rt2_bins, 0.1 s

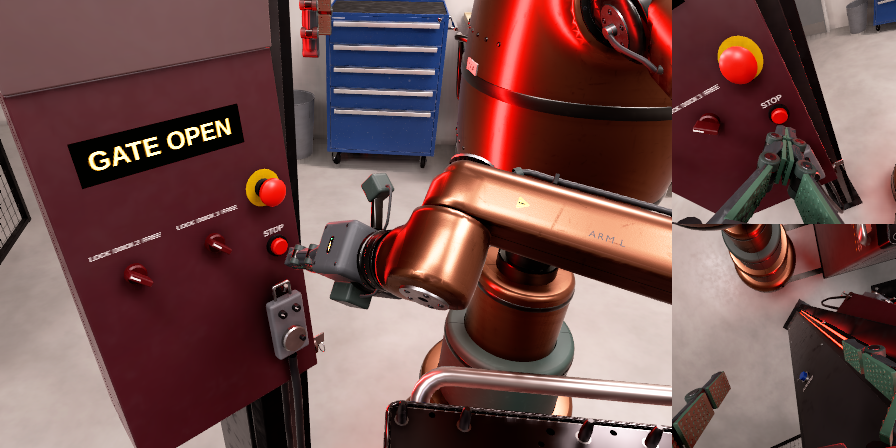R 427 52 1311, 0 0 -100, 0 100 0, 138. L 408 380 1110, 61 -62 -50, -76 -29 -58, 0. Camera 293 922 1523, 10 -83 -54, -99 -12 0

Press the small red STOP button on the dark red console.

0 128 128 128 128 128 128 0 131 124 125 128 128 128 255
